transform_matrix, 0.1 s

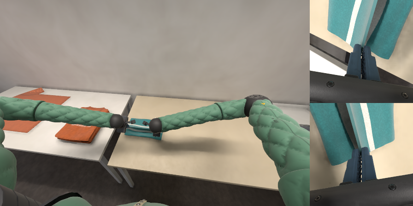R 605 53 77, 48 0 -88, 88 1 48, 4. L 603 294 77, 48 0 -88, -88 0 -48, 4. Base. Camera 147 16 745, 75 10 -66, 13 -99 0
right matrix: -0.011 0.875 0.483 0.605 1.000 0.013 0.000 0.053 -0.007 0.483 -0.876 0.077; gripper: 0.004
left matrix: 0.001 -0.877 0.480 0.603 -1.000 -0.004 -0.005 0.294 0.006 -0.480 -0.877 0.077; gripper: 0.004
base: 0.000 0.000 0.000

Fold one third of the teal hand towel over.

right matrix: -0.011 0.876 0.482 0.605 1.000 0.013 -0.001 0.053 -0.007 0.482 -0.876 0.077; gripper: 0.006
left matrix: 0.001 -0.877 0.481 0.603 -1.000 -0.003 -0.003 0.294 0.004 -0.481 -0.877 0.077; gripper: 0.006
base: 0.000 0.000 0.001
